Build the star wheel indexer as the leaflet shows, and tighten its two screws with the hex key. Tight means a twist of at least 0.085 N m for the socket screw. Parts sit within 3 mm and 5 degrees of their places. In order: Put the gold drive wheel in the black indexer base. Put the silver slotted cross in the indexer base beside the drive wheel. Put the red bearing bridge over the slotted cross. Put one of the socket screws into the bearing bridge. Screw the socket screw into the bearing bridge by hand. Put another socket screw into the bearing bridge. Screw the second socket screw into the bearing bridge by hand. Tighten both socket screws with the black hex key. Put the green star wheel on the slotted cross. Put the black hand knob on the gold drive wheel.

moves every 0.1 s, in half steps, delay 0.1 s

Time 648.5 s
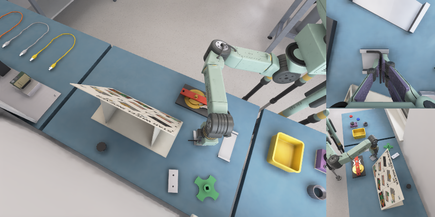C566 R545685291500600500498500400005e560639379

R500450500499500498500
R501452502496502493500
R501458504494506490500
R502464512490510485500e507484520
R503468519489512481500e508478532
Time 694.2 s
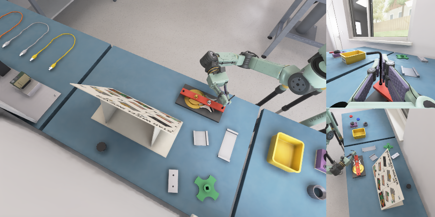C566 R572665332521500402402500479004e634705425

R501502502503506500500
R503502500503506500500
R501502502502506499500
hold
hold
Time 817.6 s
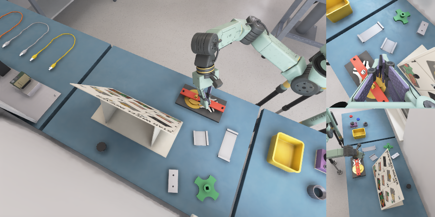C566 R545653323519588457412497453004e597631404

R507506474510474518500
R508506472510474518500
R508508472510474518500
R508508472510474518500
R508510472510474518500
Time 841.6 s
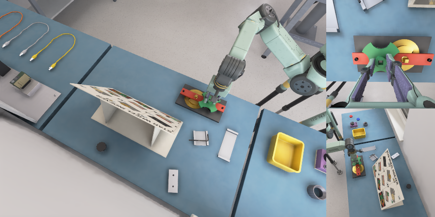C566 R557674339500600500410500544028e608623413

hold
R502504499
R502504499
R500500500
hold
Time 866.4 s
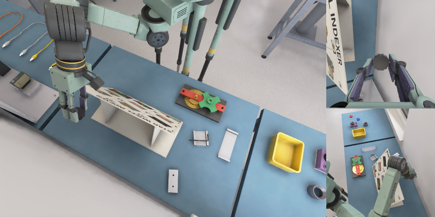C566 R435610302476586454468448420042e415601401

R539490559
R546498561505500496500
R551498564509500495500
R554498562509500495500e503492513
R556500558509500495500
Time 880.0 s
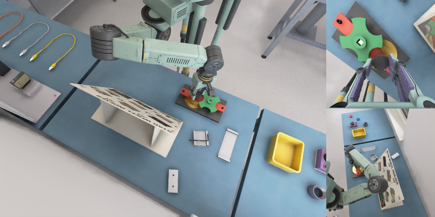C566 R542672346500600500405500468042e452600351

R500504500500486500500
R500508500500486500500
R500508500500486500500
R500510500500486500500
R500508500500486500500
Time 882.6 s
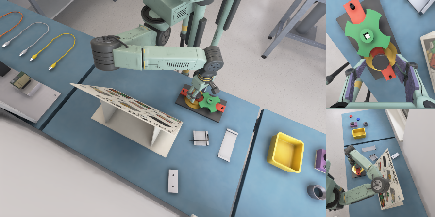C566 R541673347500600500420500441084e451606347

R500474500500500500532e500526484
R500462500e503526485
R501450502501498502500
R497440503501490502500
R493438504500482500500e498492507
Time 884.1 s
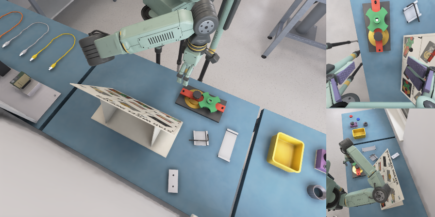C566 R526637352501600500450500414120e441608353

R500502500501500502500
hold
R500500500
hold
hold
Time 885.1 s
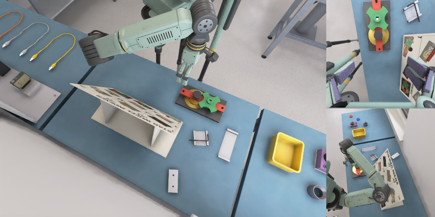C566 R525637353500600500450500414120e441608353

done
